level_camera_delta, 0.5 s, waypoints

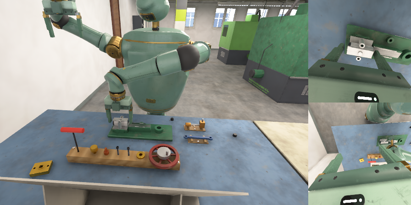R -377 48 713, 0 100 0, 99 0 10, 110. L -152 409 592, 0 100 0, 100 0 -8, 90. Base. Camera 473, 1 46 89, 100 -2 0

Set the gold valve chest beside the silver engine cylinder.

R500500500 L498468501500500500500 B500500500
